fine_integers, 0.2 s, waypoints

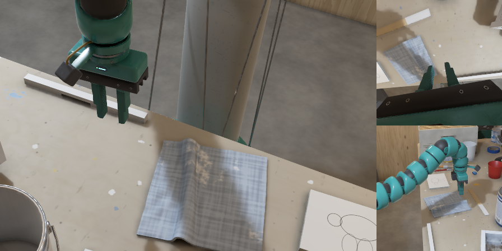R 738 58 197, 3 4 -100, 8 -100 -4, 28. Camera 1214 348 745, -66 -22 -72, -39 92 8
73804,5781,19700,-30968,-1204,-426,2763

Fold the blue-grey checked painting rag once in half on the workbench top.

72291,7800,15125,-30540,-1988,-759,2765
